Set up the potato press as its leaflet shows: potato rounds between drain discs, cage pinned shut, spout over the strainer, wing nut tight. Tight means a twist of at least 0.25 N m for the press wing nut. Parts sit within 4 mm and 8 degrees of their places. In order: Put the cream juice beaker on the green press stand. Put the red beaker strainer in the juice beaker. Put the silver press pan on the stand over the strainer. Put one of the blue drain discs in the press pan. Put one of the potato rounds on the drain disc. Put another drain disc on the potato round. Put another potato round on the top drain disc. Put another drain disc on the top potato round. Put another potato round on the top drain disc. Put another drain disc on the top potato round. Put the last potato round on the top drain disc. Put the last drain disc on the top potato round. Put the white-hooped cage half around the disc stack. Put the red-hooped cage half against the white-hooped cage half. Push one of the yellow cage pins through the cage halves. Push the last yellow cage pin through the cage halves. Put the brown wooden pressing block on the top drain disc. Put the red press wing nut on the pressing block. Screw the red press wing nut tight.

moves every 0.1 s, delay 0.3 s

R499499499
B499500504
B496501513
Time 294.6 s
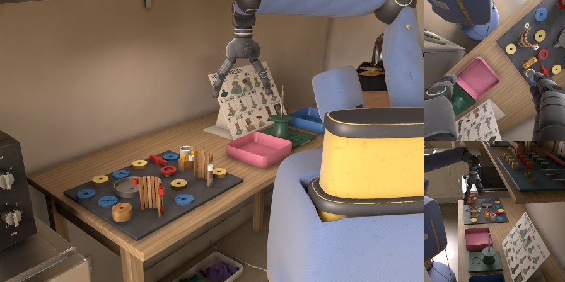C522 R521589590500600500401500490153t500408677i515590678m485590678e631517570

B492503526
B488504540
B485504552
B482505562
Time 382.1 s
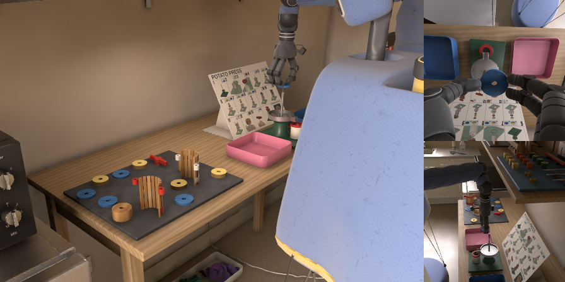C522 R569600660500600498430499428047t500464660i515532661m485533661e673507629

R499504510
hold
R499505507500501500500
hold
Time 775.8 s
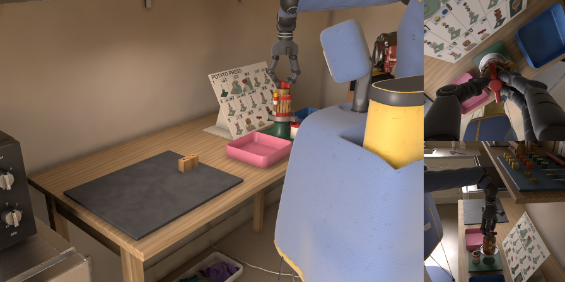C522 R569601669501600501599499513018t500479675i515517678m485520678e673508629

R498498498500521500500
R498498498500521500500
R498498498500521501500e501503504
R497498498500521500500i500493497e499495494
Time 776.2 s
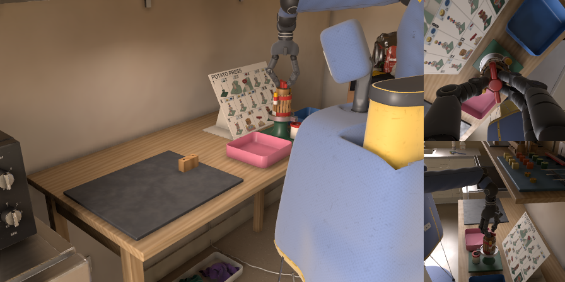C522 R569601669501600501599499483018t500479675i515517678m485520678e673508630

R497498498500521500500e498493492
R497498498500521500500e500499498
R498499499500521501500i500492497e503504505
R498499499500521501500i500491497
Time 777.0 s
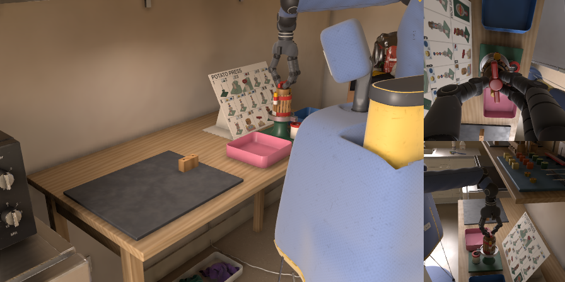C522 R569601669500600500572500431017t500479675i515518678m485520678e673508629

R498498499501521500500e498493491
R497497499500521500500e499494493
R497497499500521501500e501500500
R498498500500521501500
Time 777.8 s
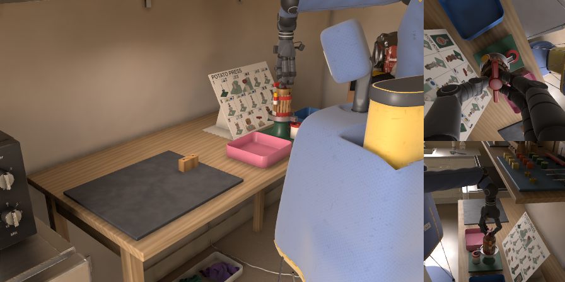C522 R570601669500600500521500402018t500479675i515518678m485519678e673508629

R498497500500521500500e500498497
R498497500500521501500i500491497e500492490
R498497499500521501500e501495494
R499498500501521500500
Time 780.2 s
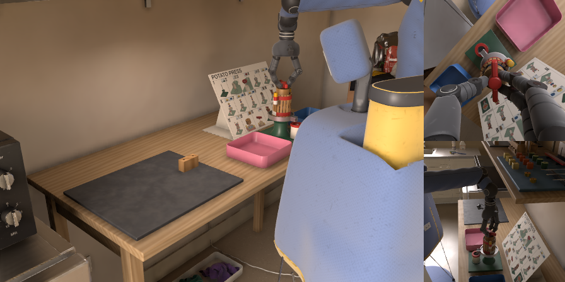C522 R570601669500600500400500499018t500477676i515517678m485517678e674509629

R500498498500521500500e503505505
R500498499500521500500e503505505
R501498499500521500500e503503504
R501498498500521500500t500505498i500494497m500497499e501496495
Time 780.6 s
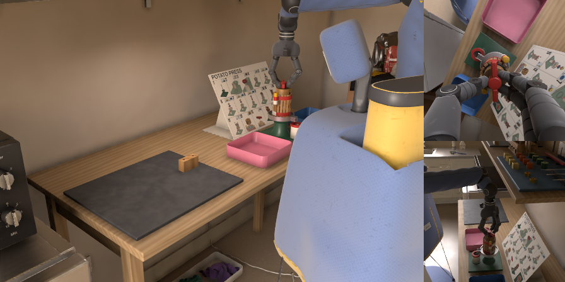C522 R570601669500600500404500529017t500477676i515516678m485517678e675509630

R501499499500521500500t500506498i500493497m500496499e500494492
R500498499501521500500e500498497
R499498499501521500500i500492497m500495498e501503503
R500498499500522500500e501504505
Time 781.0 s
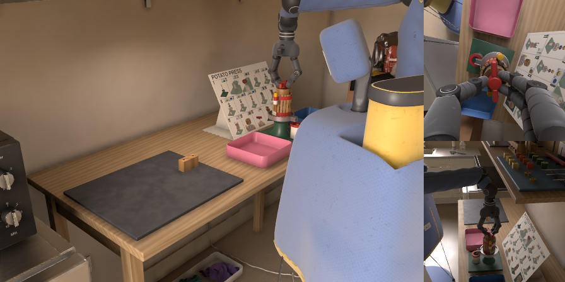C522 R570601669500600500417500556018t500478676i515517678m485518678e675509630

R500498499500521500500e502505505
R500498498500521500500e502505506
R500498498500520500500e502504505
R500498498500517500500
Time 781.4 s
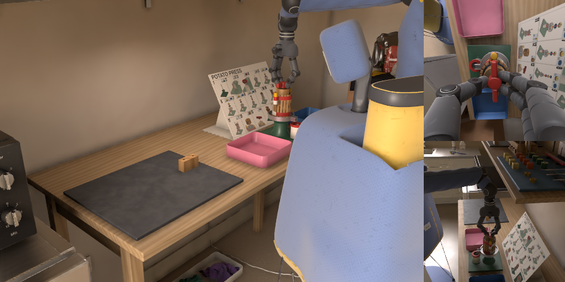C522 R570601669500600500437500578018t500477676i515517678m485518678e675509629

R500498498500512500500
R500498498500507500500
hold
hold
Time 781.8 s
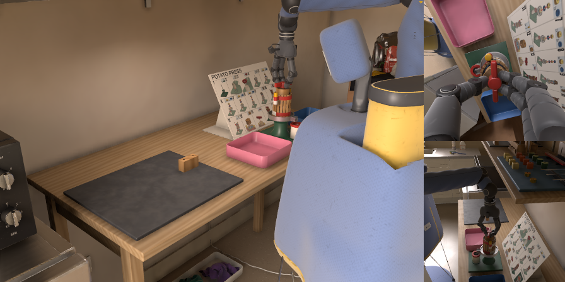C522 R570601668500600500459500591017t500478676i515517677m485518677e675510631

Rt500504498i500494498m500497499
Rt500501500i500498500m500499500
R499498498t500499500i500501500m500501500
Rt500498500i500502500m500502500
Rt500497500i500503500m500503500
Rt500495500i500504500m500504500
Rt500488501i500517500m500515500
Rt500480501i500524500m500521500
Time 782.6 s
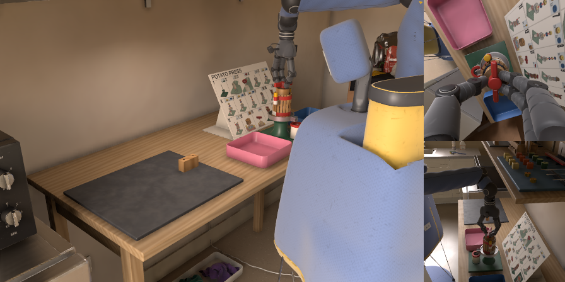C522 R570601668500600500463500593021t500476676i515519678m485520678e675510631

Rt500474500i500528500m500527500
Rt500472500i500528500m500528500
Rt500477500i500523500m500524500
Rt500487500
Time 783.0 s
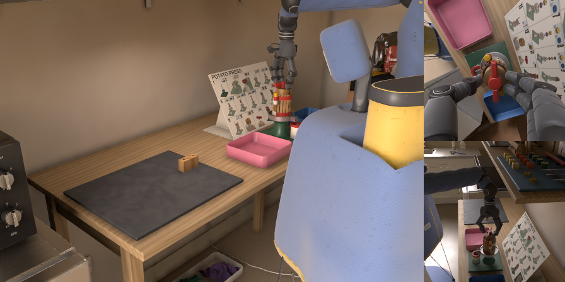C522 R570601668500600500463500593053t500461677i515536678m485535678e675510631

hold
hold
hold
hold
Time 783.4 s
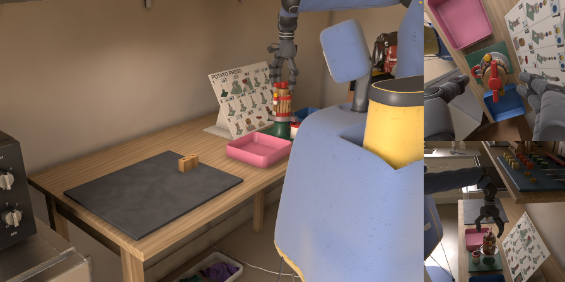C522 R570601668500600500463500593104t500435677i515562679m485562678e675510631

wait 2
R499499498
hold
R499499498501499500500
R500498499501495500500
R500498499500489500500
R499498499500482500500e499498498
R499499499500476500500e499496496
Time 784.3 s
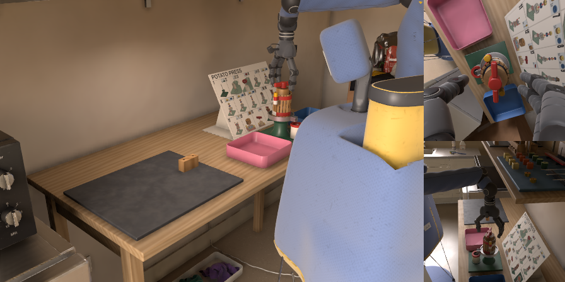C522 R570601668500600500462500593106t500435677i515563678m485563678e675510631

R500499498500469500500e499495494
R500499498500463500500e499495494
R500498498500458500500e499495493
R500498499501455500500e498494492
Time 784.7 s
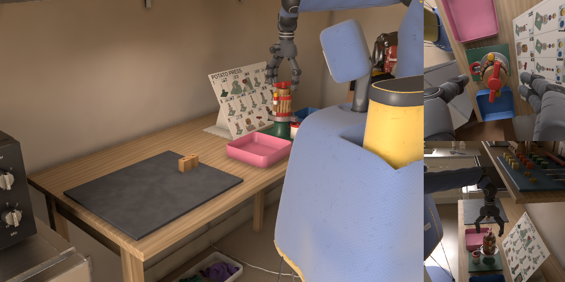C522 R570601668500600500441500581106t500435677i515563678m485563678e675509630

R500498499501453500500e498493491
R499498499501453500500e497492491
R499499499500453499500e496493491
R499499499500453499500e496493491
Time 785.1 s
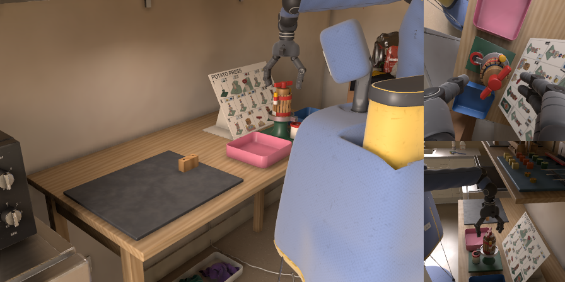C522 R570601668500600500406500535106t500435677i515563678m485563678e674506626

R499499499500454500500e497493491
R500498499500455500500e502501501
R500499498501455500500e502504505
R500499499501454500500e500500499
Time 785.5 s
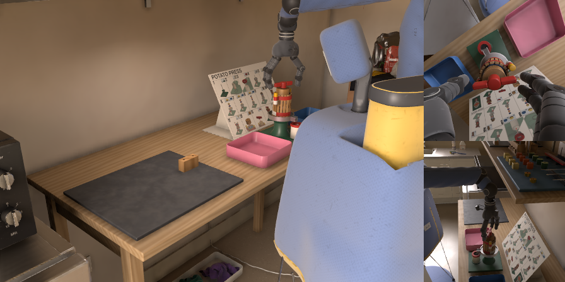C522 R570601668500600500405500468106t500435677i515563678m485563678e672503622

R500499498500454500500e498496495
R500498498500455499500e501502503
R499498499501455500500
R499499500500456500500e500501502
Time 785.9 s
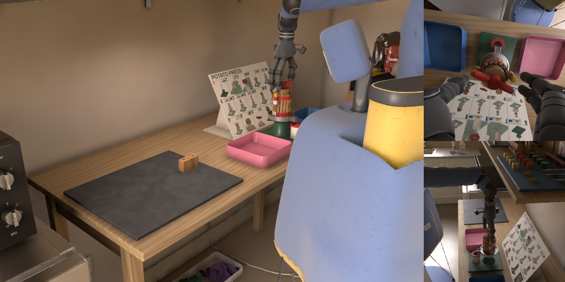C522 R570601669500600500445500416106t500435677i515563678m485563678e673502621

R499499499500456499500e500504505
R499499498501455500500
R499499498501455500500e501501501
R500498498500455500500e501503505
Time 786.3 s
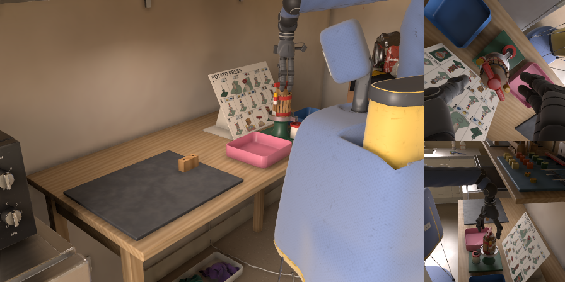C522 R570601669500600500508500400106t500435677i515563678m485563678e673502620

R499499498500455499500e499501503
R499500499500454499500e498497496
R499499498500454500500e500500500
R499498498500455500500e502504504
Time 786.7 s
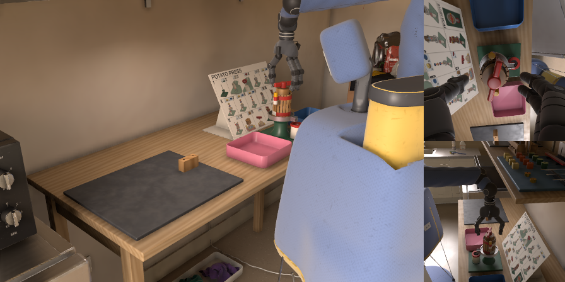C522 R570601668500600501567501426106t500435677i515563678m485563678e673502621

R500498499501455500500
R499499499501455500500e499498498
R499498498500455500500e501502505
R499498498500454500500e500502503
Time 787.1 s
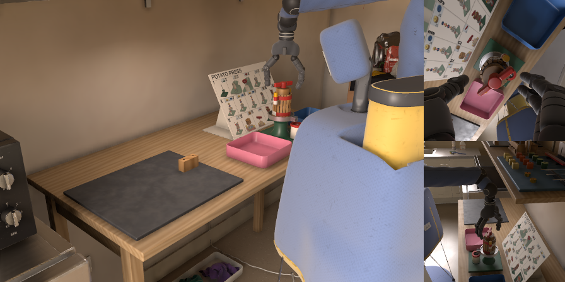C522 R570601668500600500598500483106t500435677i515563678m485563678e672502621

R500499499500453500500e499499497
R500498498501455499500e501502503
R500498498501456500500e503506509
R500499499500461500500e505510514
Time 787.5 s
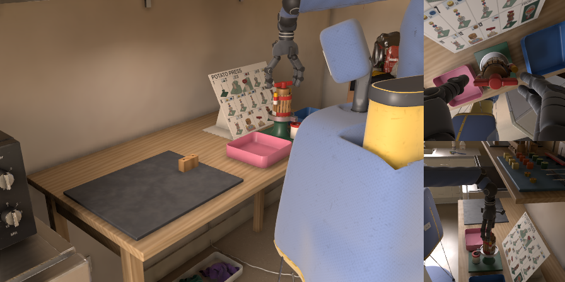C522 R569601668499600500588500547106t500435677i515563678m485563678e672502620

R501500499500466499500e502507509
R500499499500473499500e499501502
R499498498500480500500e497497497
R498498498500487500500e498498498
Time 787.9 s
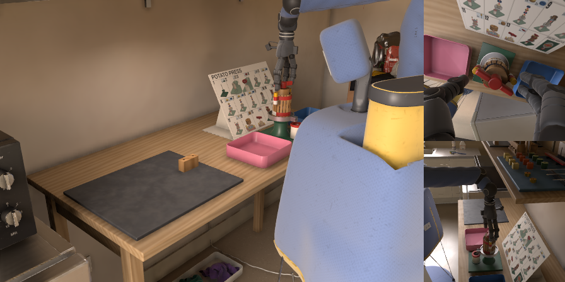C522 R570601668499600501544500590106t500435677i515563678m485563678e673503622

R499499499500492500500
R499499499500496500500
hold
hold
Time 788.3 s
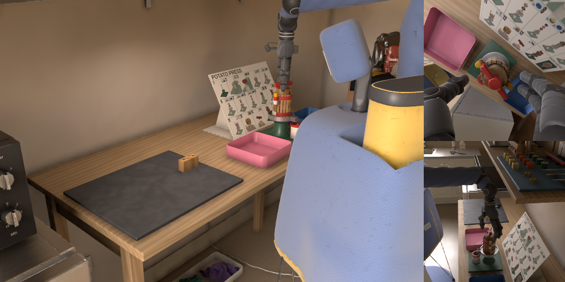C522 R570601668500600500514500599106t500435677i515563678m485563678e673502622

Rt500503500i500499500m500498500
Rt500512500i500491500m500490500
R500499499t500513500i500489500m500488500
Ri500489500m500488500
Ri500489500m500488500
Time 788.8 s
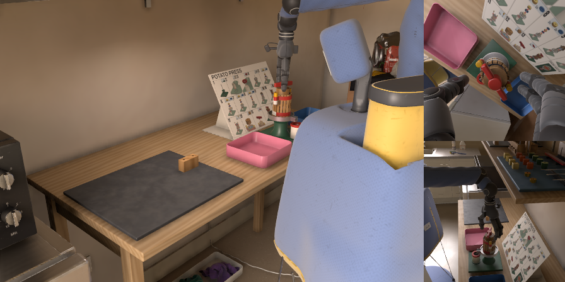C522 R569601668500600500510500599105t500435677i515563678m485563678e672502621

Rt500503500i500488500m500488500
Rt500503500i500488500m500488500
Rt500511500i500488500m500488500
Rt500512500i500488500m500488500
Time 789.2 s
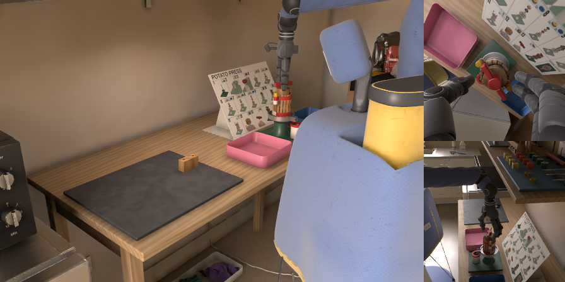C522 R570601668500600500510500599080t500448677i515551678m485550678e673502621

Rt500512500i500487500m500488500
Rt500512500i500487500m500488500
Rt500512500i500487500m500488500
Rt500513500i500487500m500500499
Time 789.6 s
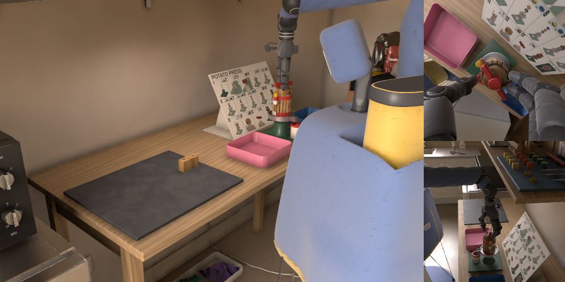C522 R570601668500600500510500599057t500457677i515537678m485535678e673502621

Rt500513499i500494499m500502499
Rt500505500i500499499m500497499
Rt500502499i500498499m500491499
Rt500503498i500495499m500488499
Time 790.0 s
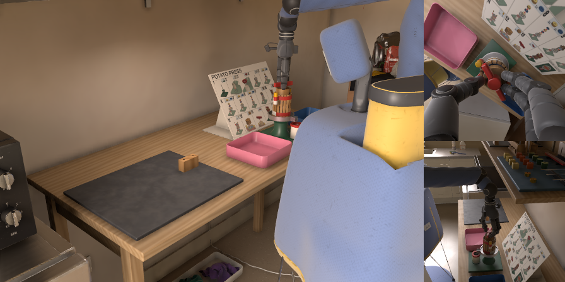C522 R570601669500600500510500599031t500471677i515522679m485526679e673502621

Ri500495499m500491499
Rt500505498
Rt500505498i500497499m500494498
Rt500506498i500496499m500493498
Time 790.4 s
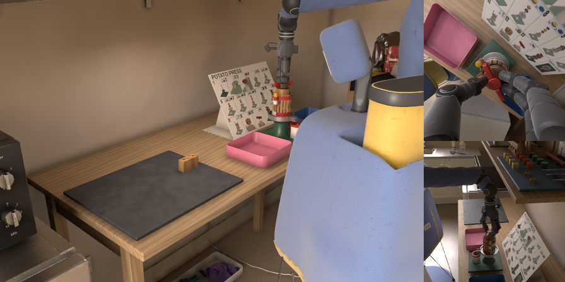C522 R570601669500600500510500599023t500476676i515518677m485525678e673502621

Rt500507497
Rm500492498
Rt500508497i500495498m500491497
R500498498500504500500t500507498
